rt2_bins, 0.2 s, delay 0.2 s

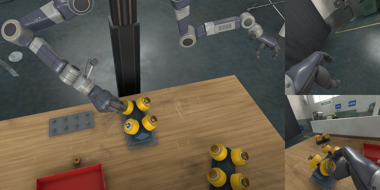R 422 -128 124, 1 71 -71, 98 15 16, 20, tips 15 31 124, 25 64 125, 6 66 126, -10 41 56, -22 41 51. L 266 698 80, 19 16 -97, -49 -84 -23, 62, tips 15 -8 124, 24 -85 125, 6 -85 125, -10 -40 67, -21 -39 59. Base. Camera 1009 -188 870, -63 16 -76, 26 97 0

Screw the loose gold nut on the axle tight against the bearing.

0 128 129 128 127 147 108 243 128 128 128 128 128 128 128 128 128 128 128 128 128 128 128 128 128 128 128 128 128 90 128 128 128 128 128 128 128 128 128 128 128 128 128 128 128 128 128 128
